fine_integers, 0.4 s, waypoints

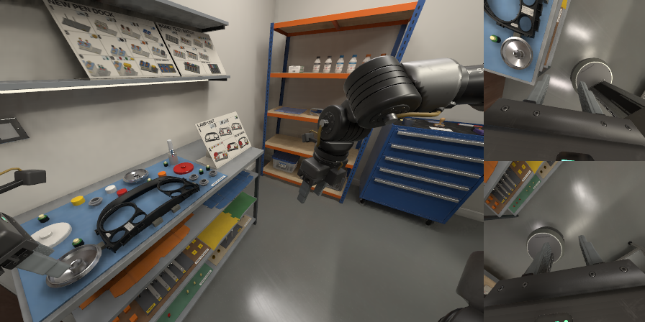R 401 -321 241, 14 3 -99, 17 -99 0, 54. L 402 245 242, 17 -17 -97, -71 -70 0, 54. Base. Head -19 29. Camera 134 -30 540, 83 -28 -49, -32 -95 0
40055,-32053,24092,-31061,-2671,-2182,5437,40206,24545,24204,27977,-11653,3458,5449,0,0,0,-3266,5111

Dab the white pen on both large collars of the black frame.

40247,-31940,24040,-31076,-2671,-2138,5437,40379,24617,24122,27964,-11641,3441,5449,5764,4,3,-3264,5111
